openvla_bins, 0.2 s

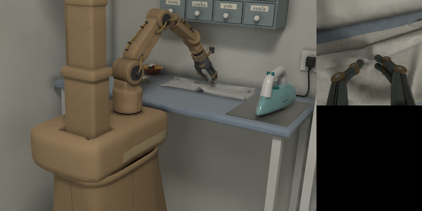R 224 -114 1852, 40 70 60, 72 17 -67, 20, tips 0 -18 122, 10 17 123, -10 17 123. Camera 472, 3 -95 -30

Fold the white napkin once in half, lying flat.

134 132 119 118 132 128 49 128 128 128 128 128 128 128 128 128
